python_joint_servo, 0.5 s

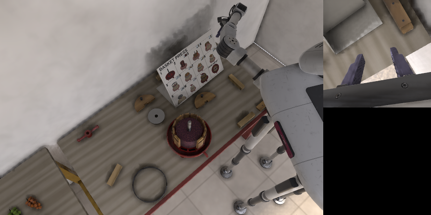R joints -40 106 108 83 89 94 -137, 810 107 843, -6 44 -90, 99 13 -1, 51. Torso joints 555. Base. Camera -218 624 2147, 44 -3 -90, -22 -97 -8
arm.servo_j([-0.703, 1.855, 1.883, 1.456, 1.552, 1.645, -2.391])
arm.gripper.move(0.051)
torso.move(0.555)
base.move(0.000, 0.000, 0.000)

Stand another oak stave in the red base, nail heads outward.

arm.servo_j([-0.412, 1.673, 2.131, 0.749, 1.658, 1.746, -2.241])
